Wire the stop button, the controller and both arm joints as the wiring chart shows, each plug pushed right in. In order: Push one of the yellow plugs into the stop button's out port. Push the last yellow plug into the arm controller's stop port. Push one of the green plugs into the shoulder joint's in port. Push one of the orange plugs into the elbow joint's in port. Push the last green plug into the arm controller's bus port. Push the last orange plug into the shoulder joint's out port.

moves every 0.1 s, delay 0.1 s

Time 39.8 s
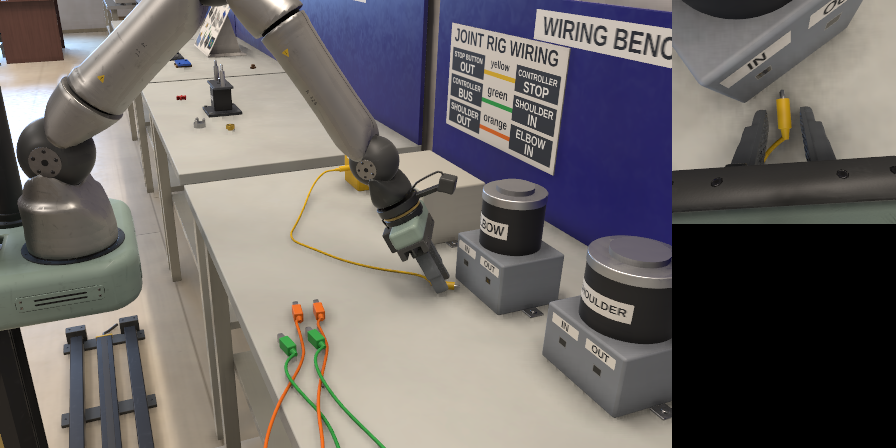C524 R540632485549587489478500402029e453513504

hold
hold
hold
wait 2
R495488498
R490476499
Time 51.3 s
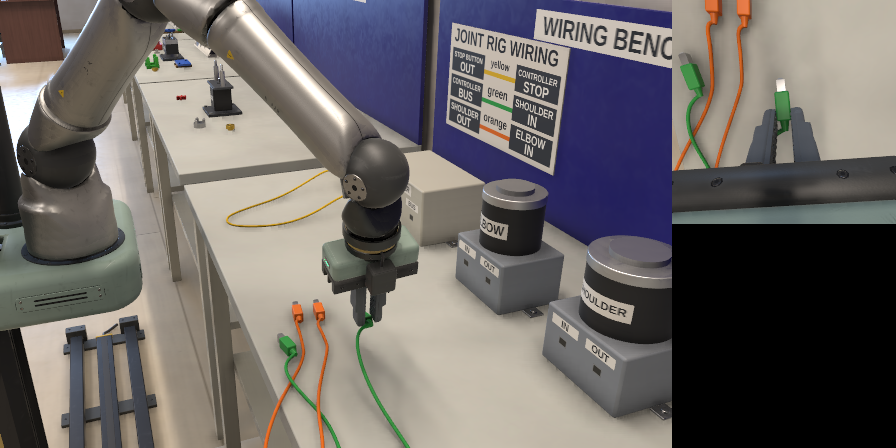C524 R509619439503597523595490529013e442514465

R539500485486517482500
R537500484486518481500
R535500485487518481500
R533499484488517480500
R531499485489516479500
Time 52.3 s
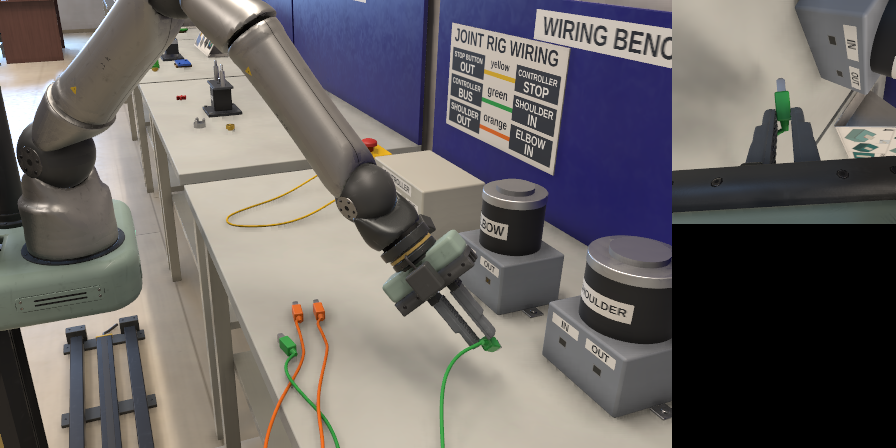C524 R544617423564566462568428490013e448514474

R511499494493511479500e509516487
R508499497493510478500
R507498499493508478500
R506500502494507478500
R508503505494506480500
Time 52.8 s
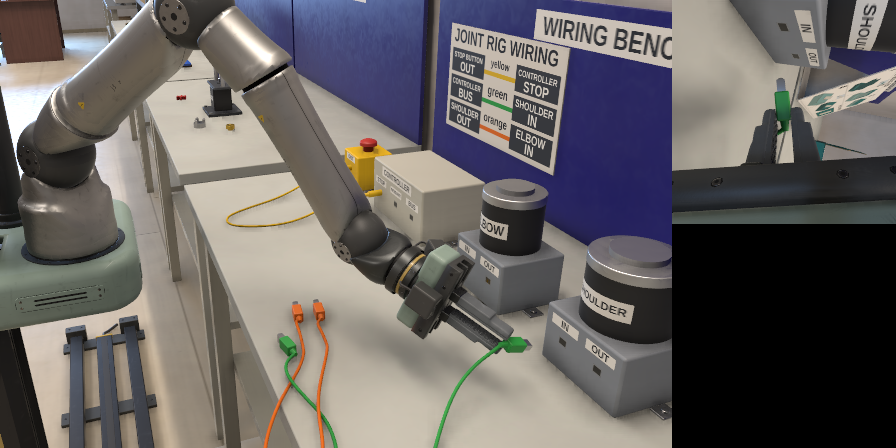C524 R549616421575531442532406491013e453523468

R512507507495505483500
R515510508497503490500
R514510507e511518500
R509506504
hold
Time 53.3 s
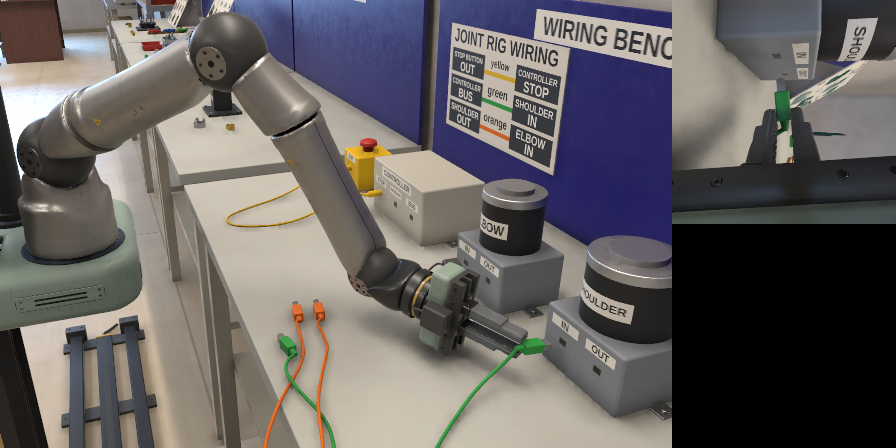C524 R555621425576512436512401495013e463536468

hold
hold
R502500501
R504500502500499500500
R505500504
R505500504
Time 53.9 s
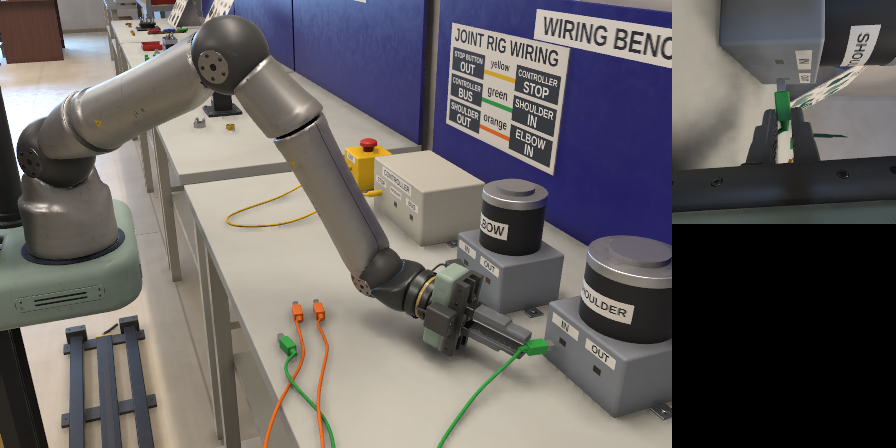C524 R557621425577512437512401495013e463537468

R505500503
R505500502
R505500502
R506500502
R506500502
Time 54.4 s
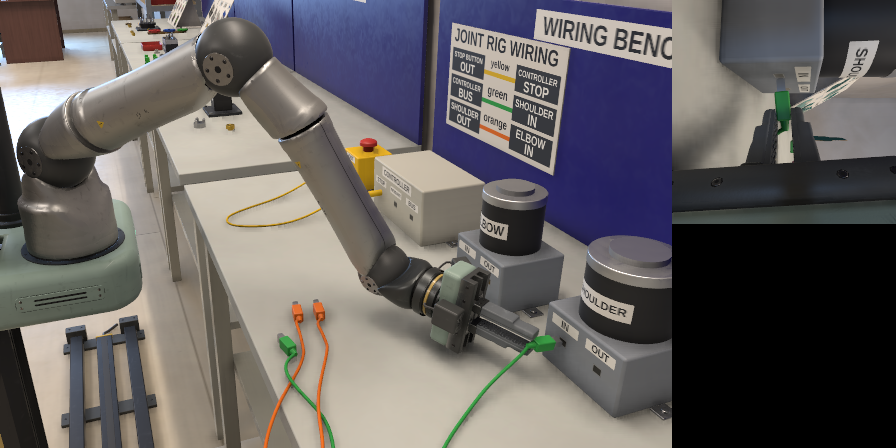C524 R559621427577512437512401495013e464538469

R505500502
R506499502
R507499503
hold
hold
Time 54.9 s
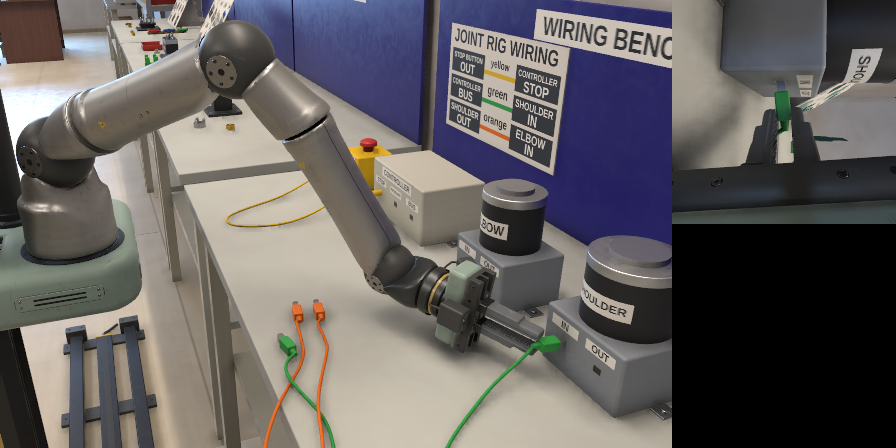C524 R561621427576513436512401495013e465539470

hold
R508499503500497499500
R509500503501497498500
R510499504501497497500
R510499504
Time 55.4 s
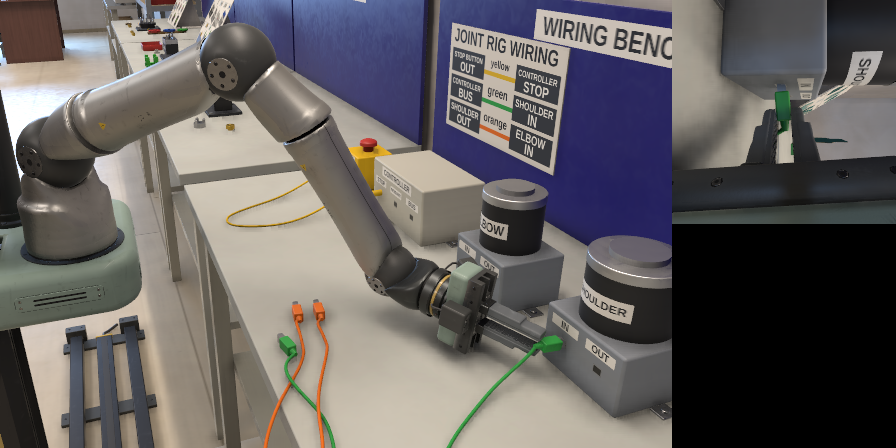C524 R562621427577512437511401495013e465540470

R511499504
R512499504
R512499505
R513499505
R513499505
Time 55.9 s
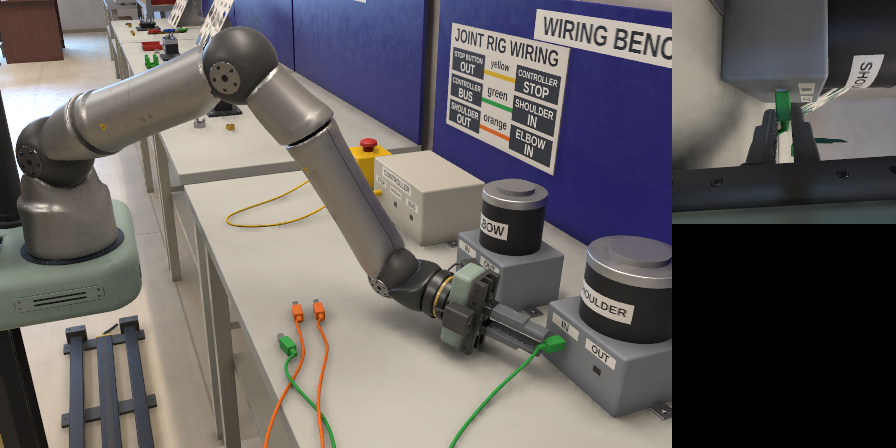C524 R563622428577511437510401495013e466541470

R512498505
hold
hold
R509498504
R507498503
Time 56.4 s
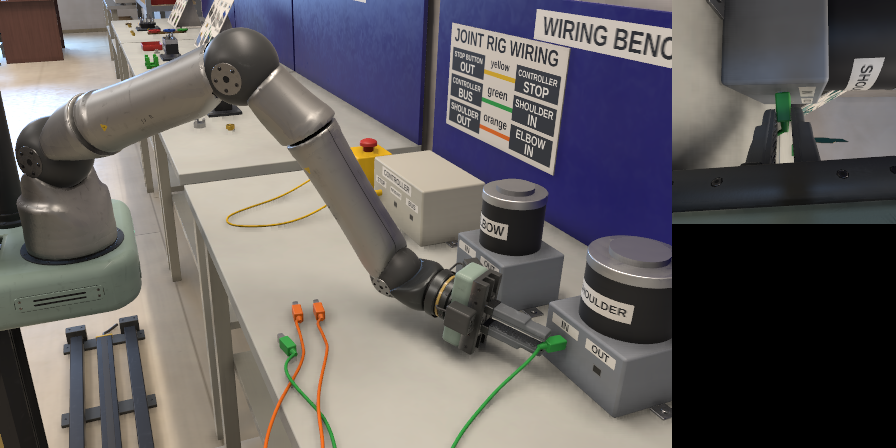C524 R563622428577511437510401494013e467541470

R505499502
hold
hold
R503498502500498500514
R501498501500498500512
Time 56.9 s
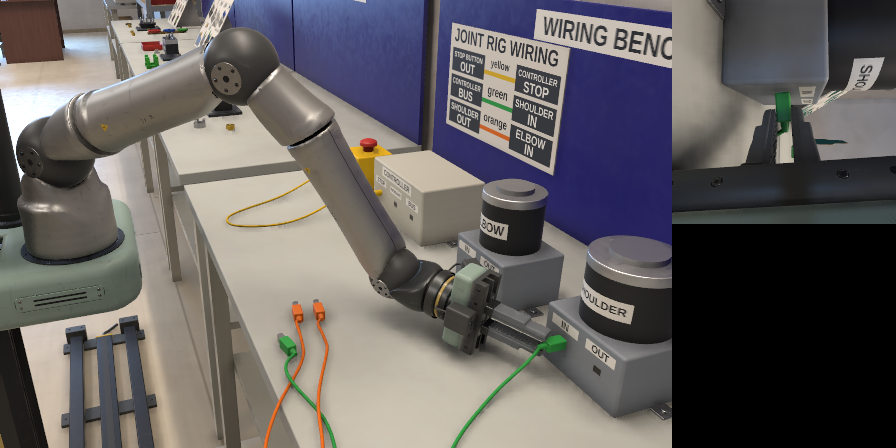C524 R563622428577511438510401495013e466541470

hold
hold
hold
hold
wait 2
R490496507e495492498
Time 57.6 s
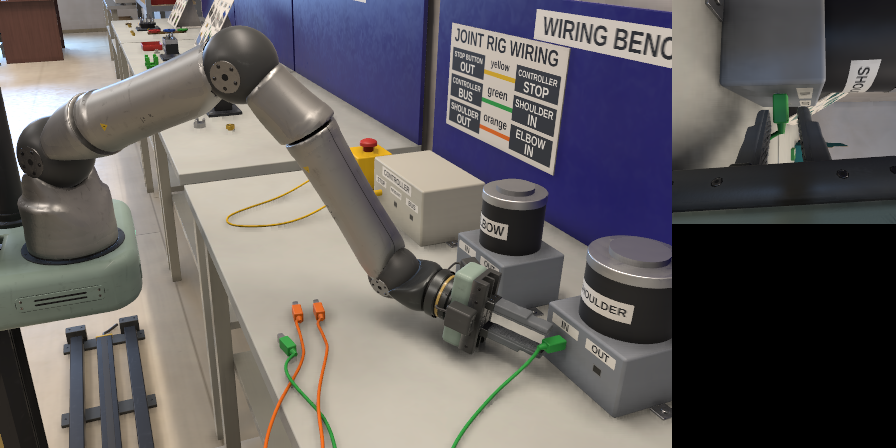C524 R564621428578511439510401495025e466541470

R480490513500500501500
R481481510502498506500
R487478506505495511500
R492483501507493516500
R496492500508492520500
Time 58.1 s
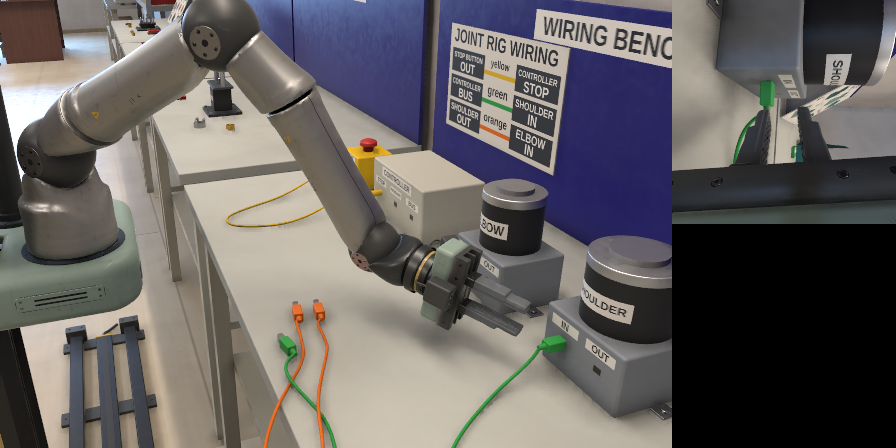C524 R556614432579520442519402492025e459528471

R495498501509491521500
R491500503509490520500
R487501504509490520500
R485503506510489520500
R481504509510488520500
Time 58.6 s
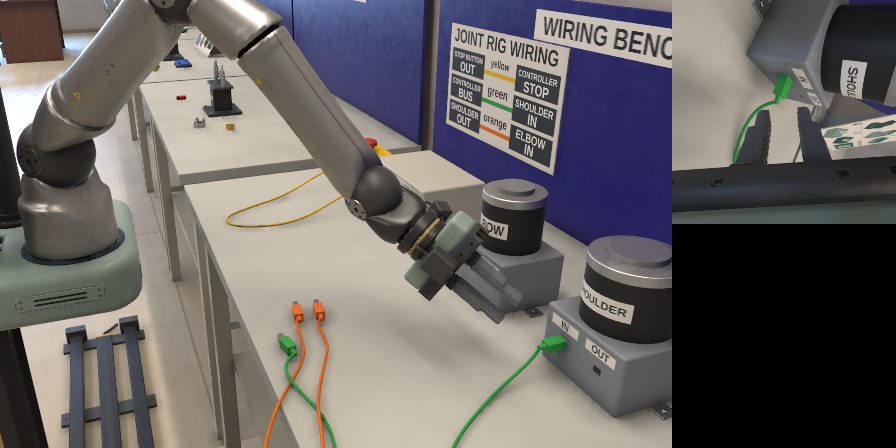C524 R552613433573557462556418484025e448515473

R477504510510488520500
R474503513511487520500
R470504513513486520500e494496498
R465504514514485520500
R463504517514484520500
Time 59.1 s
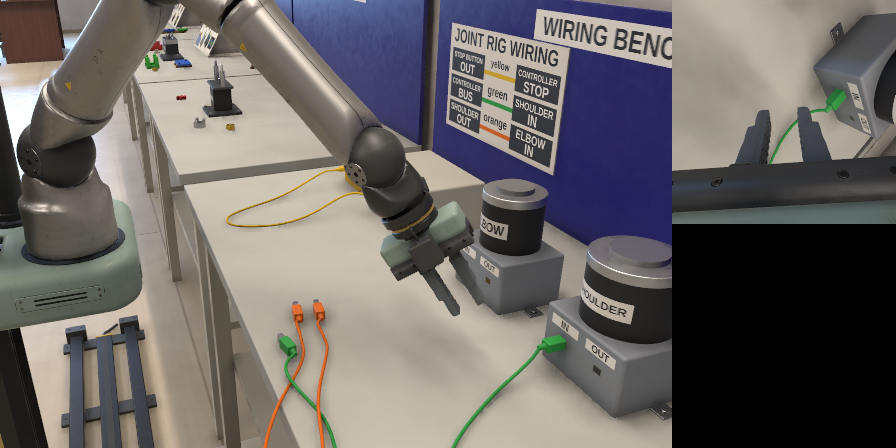C524 R539615439551586492585448487025e443510475

R459503517515484520500
R457502516516484520500
R455501515517484519500
R455500515518484517500
R454500515518486516500
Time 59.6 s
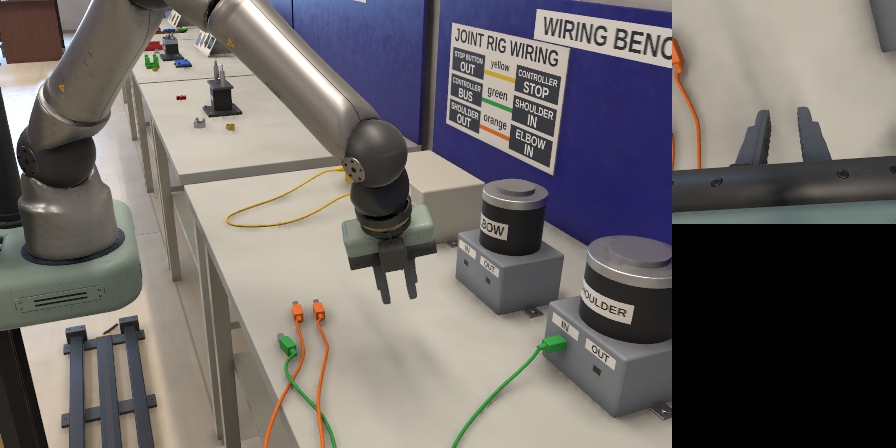C524 R516616448514595529598484506025e441511468

R455499513515488514500
R463500510510492508500
R473501506505497504500
R485502503502499502500
R495501501
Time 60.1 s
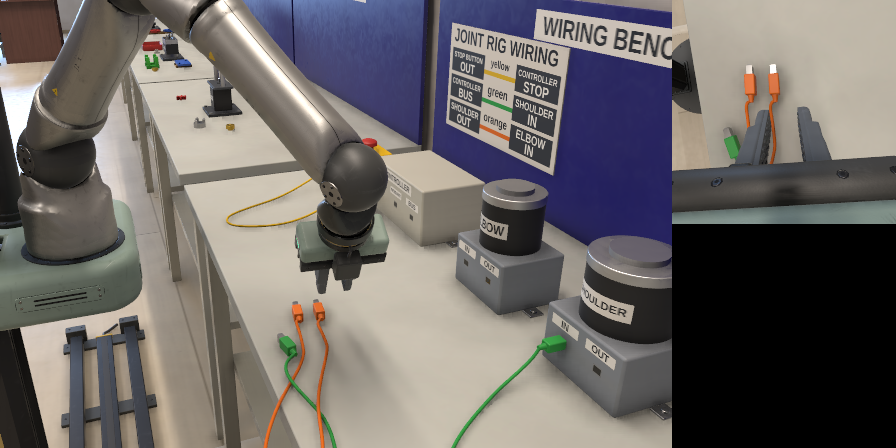C524 R494615454489586550598500522025e438511463

hold
hold
R498511509
R494522517500501500500
R494529520
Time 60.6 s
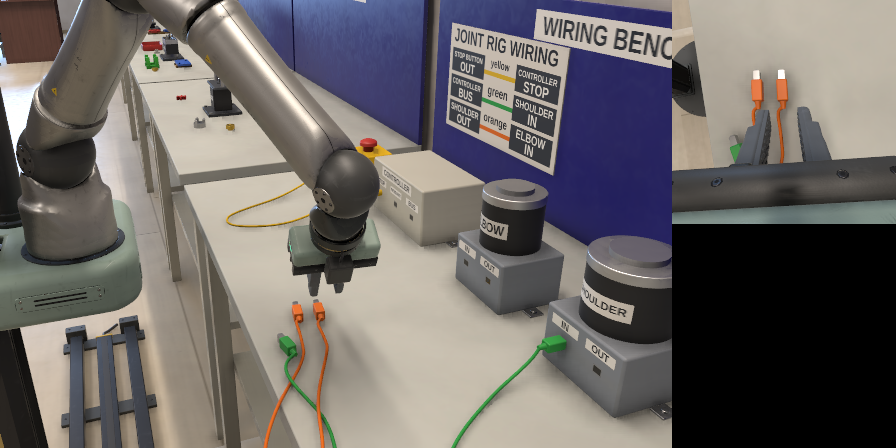C524 R492619457488586550597500522025e438511463

R495530517
R498526511
R500518504
R500509501
R500502500
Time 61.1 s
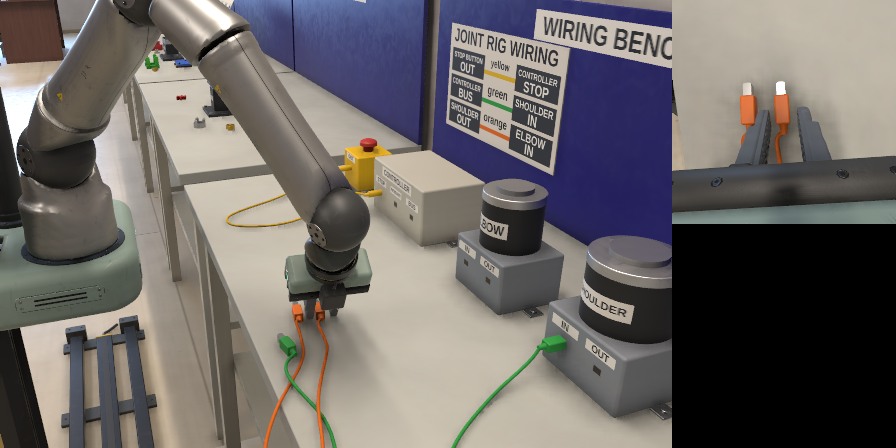C524 R491632463489586550598500522025e442515462

hold
hold
R500500500500500500475
hold
hold
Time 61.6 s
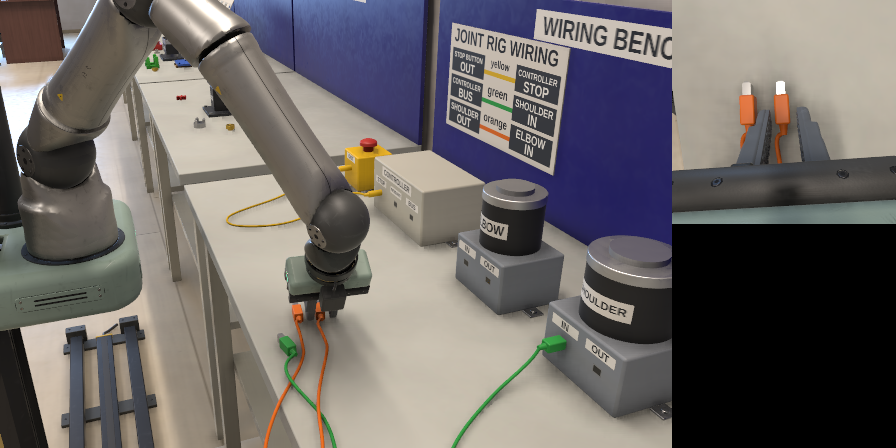C524 R491632463489586550598500522013e442515462

hold
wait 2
R501488500499501500500e497493507
R503477500498502499500e492485513
R509476503492507496500
R516481505486512493500
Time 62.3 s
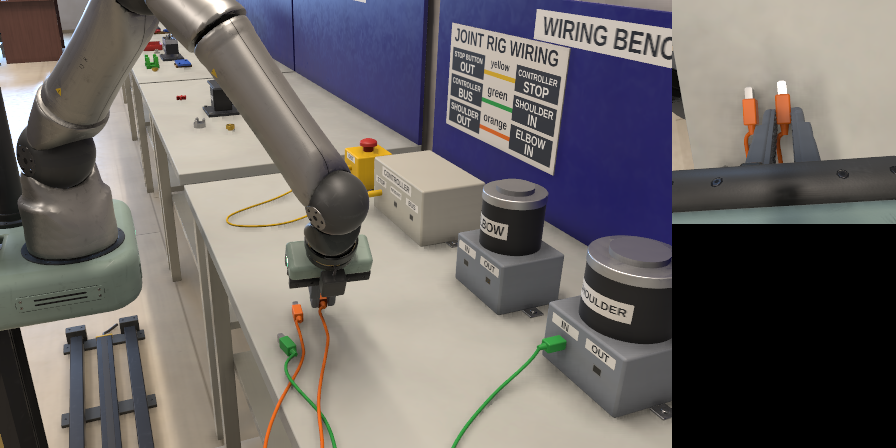C524 R492625463492588548598499519013e440512465

R519488508483516490500
R520494508482517489500
R520496508481518488500
R521497508481518486500
R521498508482517485500
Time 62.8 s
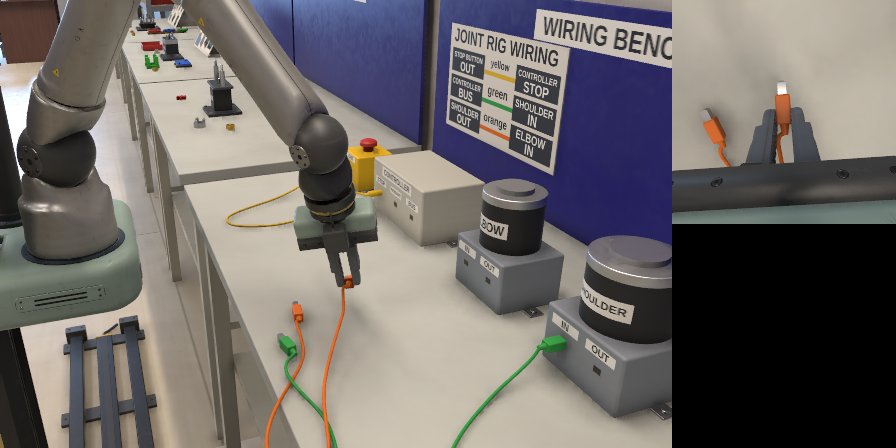C524 R503620468521597515598481490013e432500481

R520499507483516485500
R518499506485514485500
R516499506487512485500
R515499505488512486500
R516499506487511485500
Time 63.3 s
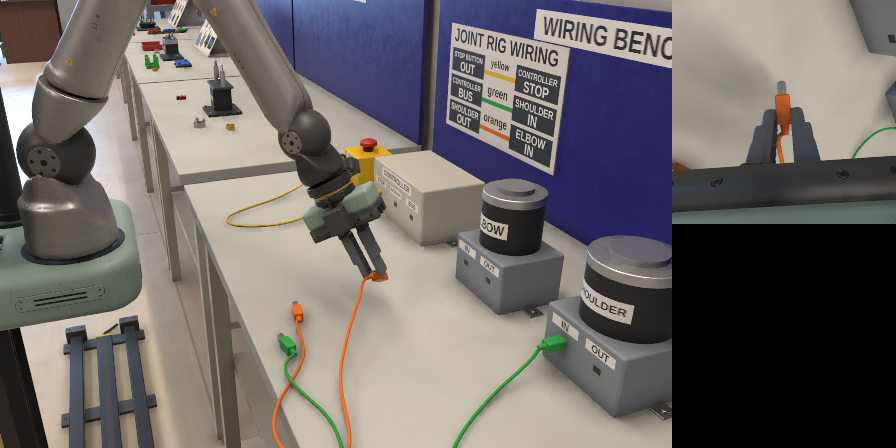C524 R513619471546586479582449475013e433497502

R517498506486511482500
R518498506485511480500e517526558
R518498506484510478500e519531553
R517498506485509477500e521537550
R517499507485507476500e523543546
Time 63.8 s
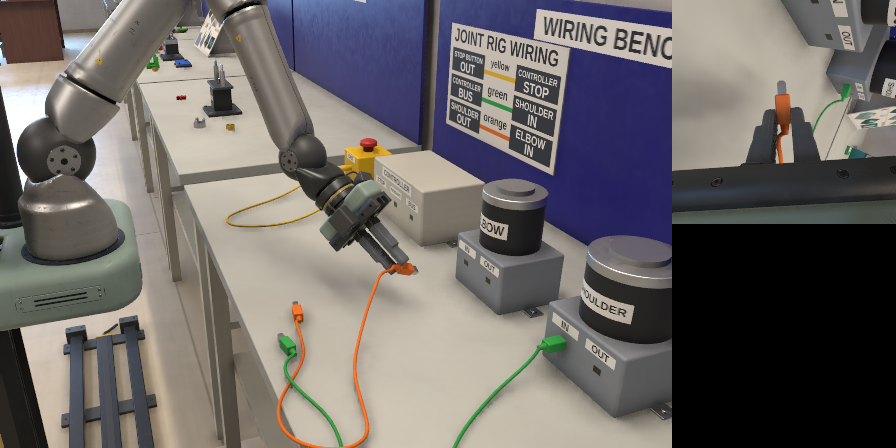C524 R522618474566555449552418478013e442508531

R518500508486505476500
R520503508488503479500
R521507508491502483500
R519510508494501490500
R516510508498500496500
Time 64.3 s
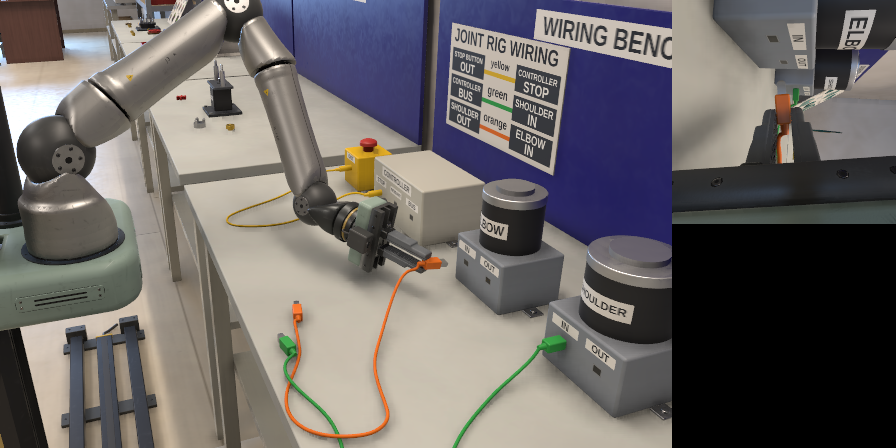C524 R533619479575515436516401495013e453532551

R509506504
hold
R500500500
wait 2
R502500502
R504500504
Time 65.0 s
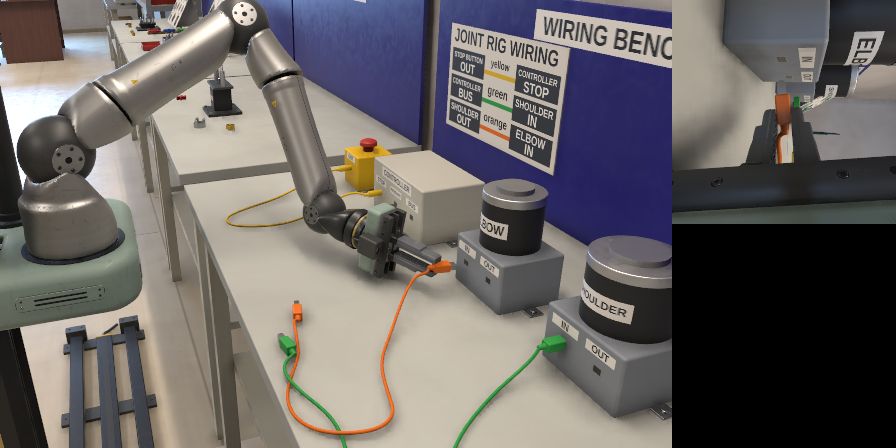C524 R536621480576514436514401496013e455538553

R506500505499500500500
R507500504
R507500503
R506500503
R505500502
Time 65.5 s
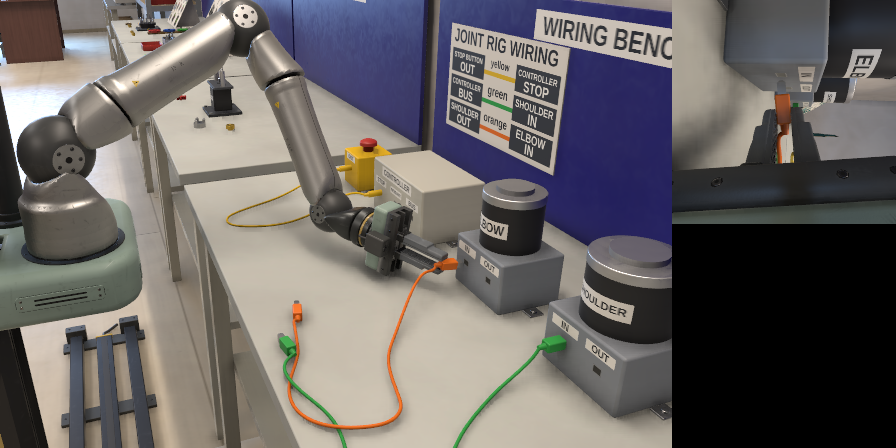C524 R539621482576513436514401496013e455539554

R505500502
R506500502
R506500502
R507500503500499500500
R509500503
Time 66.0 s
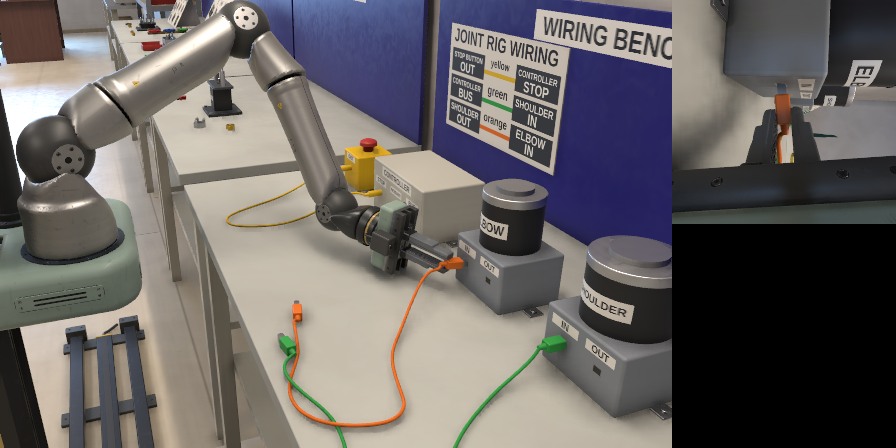C524 R541621483575513436514401496013e456540554

hold
R507500503
hold
hold
R508501503501498499500
R509501503502497498500
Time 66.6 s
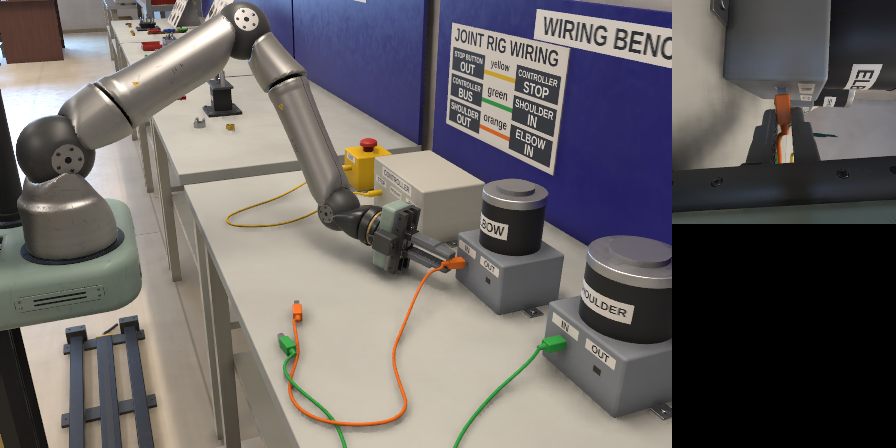C524 R542621484575513435514401497013e456540554

R511501504501496498500
R512501504501497499500
R512501505
R513500505
R514500505
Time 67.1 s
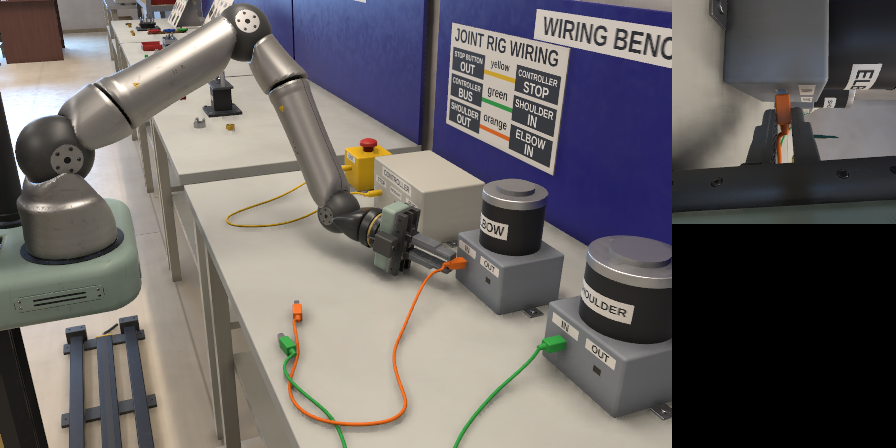C524 R543621484576512436512401495013e457541554

R515500505
R514499505
R514499506
R514499506
hold
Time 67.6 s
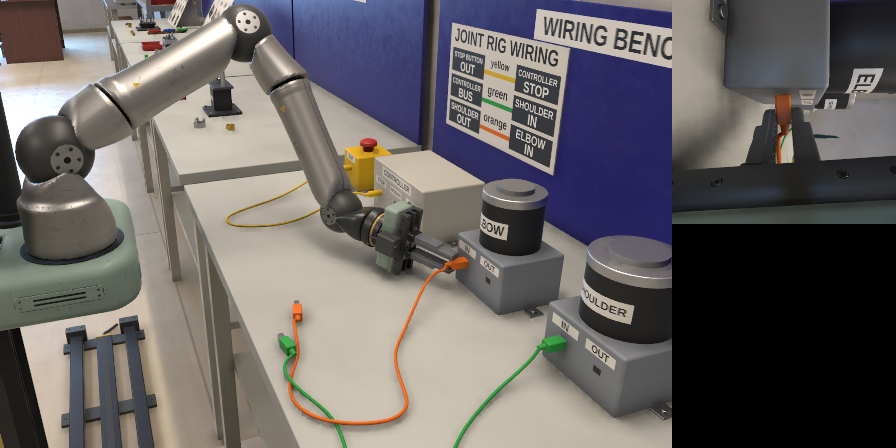C524 R544622484576512436512401495013e457542554

R513499505500496499500
R511499504
R509499503
R508499502
hold
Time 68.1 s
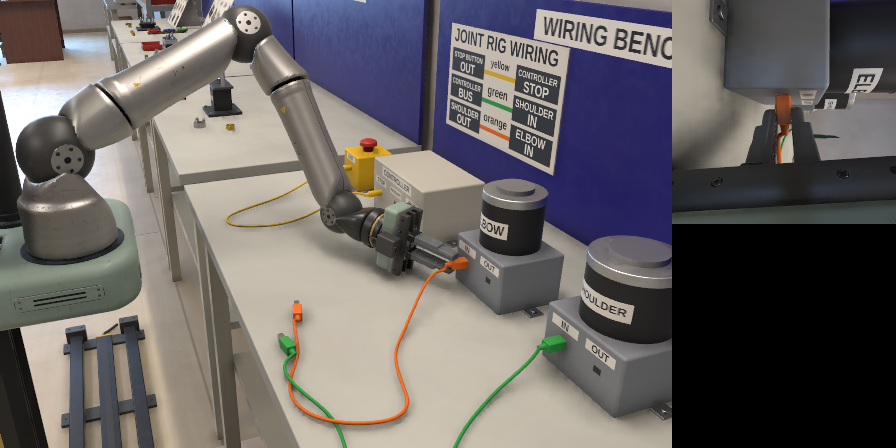C524 R544622484576512436511401495013e457542554

hold
R505499501500498500515
R502499500500498500512
hold
hold
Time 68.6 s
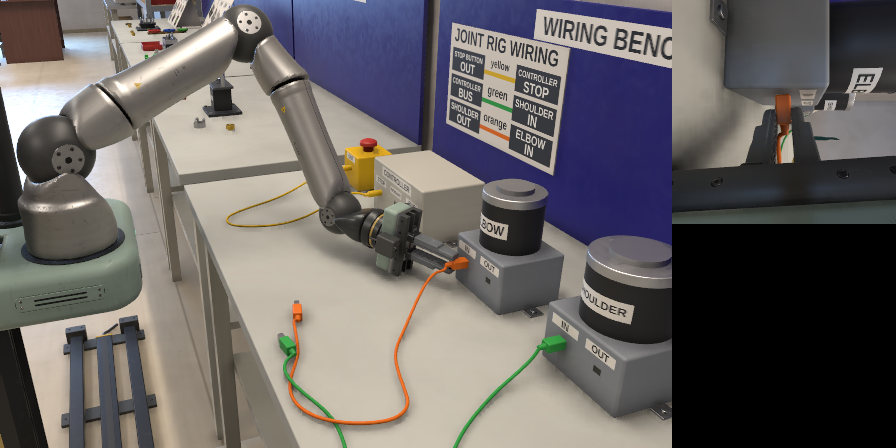C524 R544622484577512437511401495013e457542554

hold
R500500500
hold
hold
R490496507
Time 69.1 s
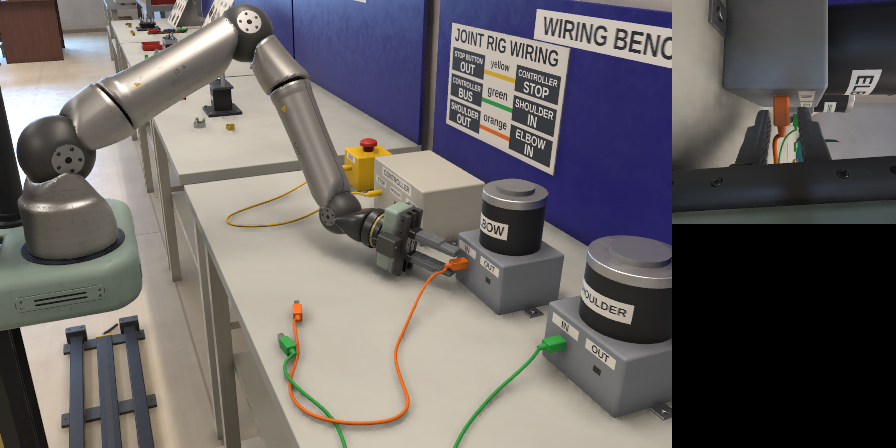C524 R544621484577512438511401496025e457541554

R479490514500499501500
R473479513502496504500
R473473505504493508500
R478480494505490512500e479449471
R483492487506488514500e487456459
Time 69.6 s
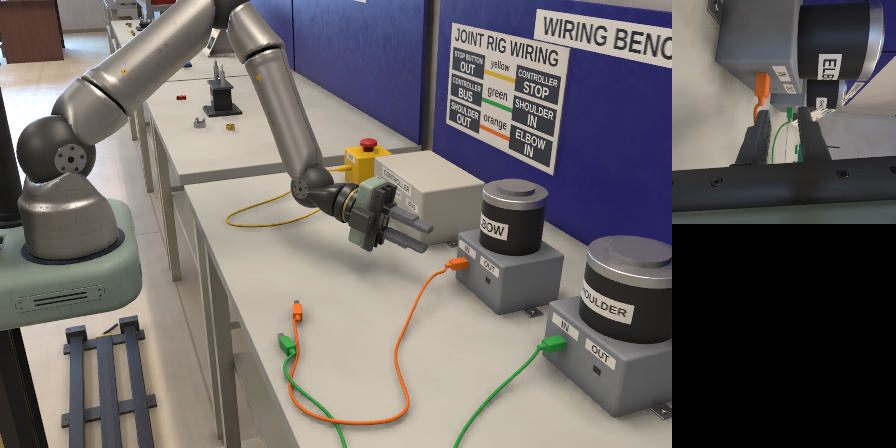C524 R532612488581521445520402493025e447527553

R486499483506488514500e491463454
R487501483506488515500e491467452
R488502484506488515500e489471452
R488502484506488514500e488475452
R488503486506488513500e487479454
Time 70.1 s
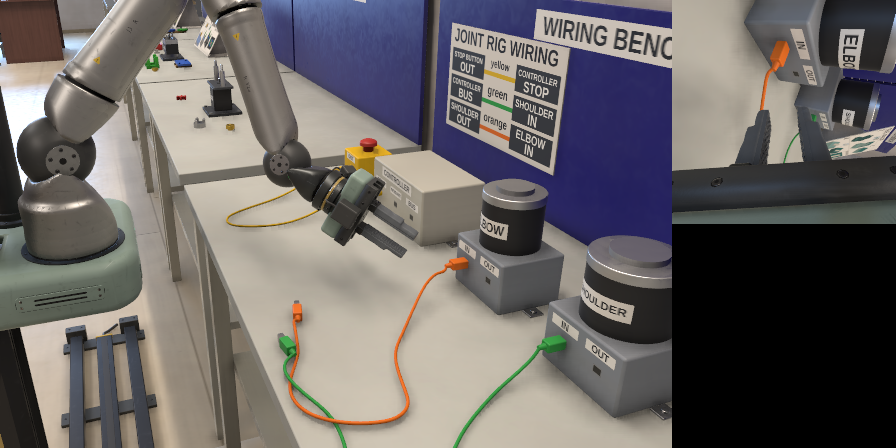C524 R525612480581548467548413491025e441507529

R489503486506489513500
R490503487506490512500
R490502487505490511500
R491502489504491510500
R491502491504492509500
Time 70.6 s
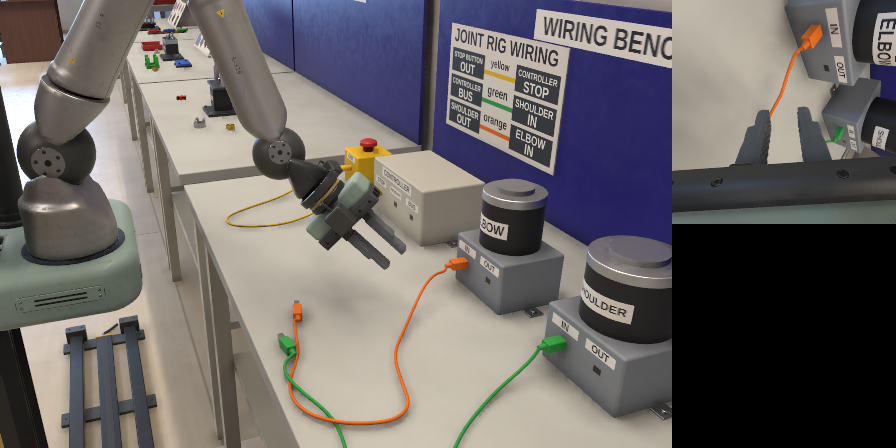C524 R519614472572568488568427494025e434498506

R492502492504493508500
R492502492503494507500
R494502494503494506500
R495501494502495505500
R495501494502495505500
